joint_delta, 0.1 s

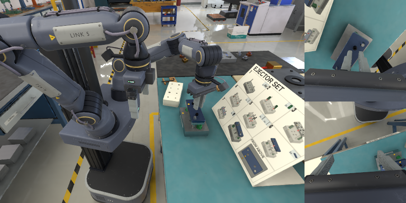R joints -18 -10 -1 103 -19 93 17, 302 -243 280, 0 0 -100, 0 100 0, 110. L joints -6 67 70 66 -69 101 -164, 498 -60 148, 0 1 -100, -76 -65 0, 16. Torso joints 480. Base. Camera 433 -616 589, -19 76 -62, 97 22 -2

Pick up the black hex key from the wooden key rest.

R500500499500500500499500 L499500500499500500500500 B500497500
